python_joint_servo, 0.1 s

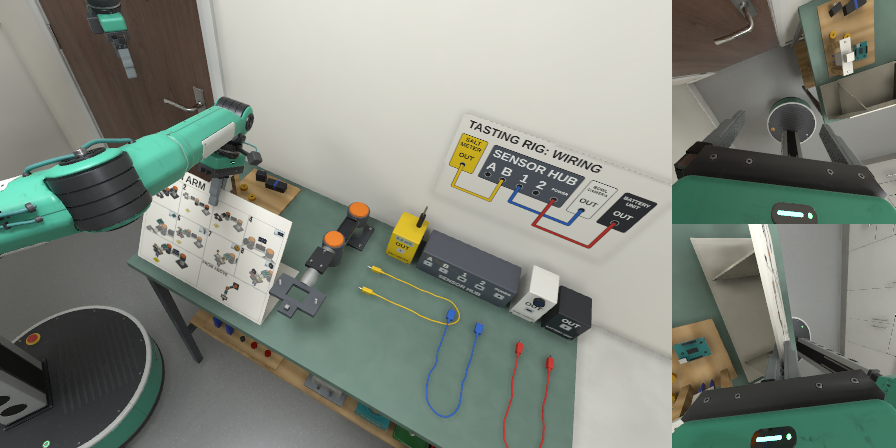R joints 107 20 -119 71 -60 104 -76, 627 -191 234, -43 -25 -87, -75 -43 50, 3. L joints 122 40 -101 97 -65 97 -123, 566 193 415, 0 0 -100, 0 -100 0, 110. Torso joints 697. Base. Camera 493 -828 880, 42 50 -76, 84 -54 10
right.servo_j([1.864, 0.354, -2.076, 1.236, -1.052, 1.809, -1.333])
right.gripper.move(0.003)
left.servo_j([2.127, 0.690, -1.759, 1.696, -1.131, 1.689, -2.149])
left.gripper.move(0.110)
torso.move(0.697)
base.move(0.000, 0.000, 0.000)

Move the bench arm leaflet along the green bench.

right.servo_j([1.869, 0.355, -2.074, 1.237, -1.049, 1.815, -1.331])
right.gripper.move(0.000)
left.servo_j([2.126, 0.690, -1.759, 1.694, -1.131, 1.690, -2.150])
